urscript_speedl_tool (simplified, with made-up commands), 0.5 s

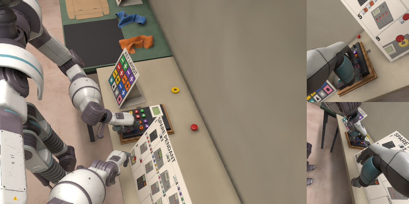R -136 1217 699, 2 100 6, 37 -6 93, 70, tips 21 13 153, 30 103 155, 6 104 155. L -103 1271 962, 13 97 22, -94 19 -27, 3, tips 24 -40 133, 27 -73 135, 8 -56 78. Base. Camera 2094, 1 74 67, 100 -1 0

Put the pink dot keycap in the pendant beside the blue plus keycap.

right: speedl(in_tool([0.000, 0.000, 0.000, 0.00, 0.00, 0.00]), a=5)
right: rq_move(105)
right: set_thumb([0.000, 0.000, 0.000])
right: set_index([0.000, 0.000, 0.000])
right: set_middle([0.000, 0.000, 0.000])
left: speedl(in_tool([-0.001, 0.000, -0.007, 0.00, 0.00, 0.00]), a=5)
left: rq_move(241)
left: set_thumb([-0.005, 0.020, 0.006])
left: set_index([-0.002, -0.017, 0.004])
left: set_middle([0.000, 0.000, 0.000])
set_base([0.000, 0.000, 0.000])
